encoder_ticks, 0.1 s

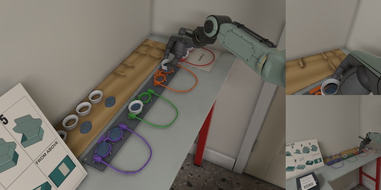R joints 36 2 87 14 -47 17, 561 -257 800, 33 26 -91, 63 -78 0, 26, tips 20 25 149, 20 87 150, 8 53 77, -14 51 68. Torso joints 735. Base. Camera 218 587 1428, 36 -66 -66, -88 -47 0
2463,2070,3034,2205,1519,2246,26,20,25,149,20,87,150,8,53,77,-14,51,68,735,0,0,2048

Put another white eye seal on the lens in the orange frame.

2465,2070,3031,2205,1522,2244,11,20,33,148,21,79,148,8,53,77,-14,51,68,736,0,0,2048
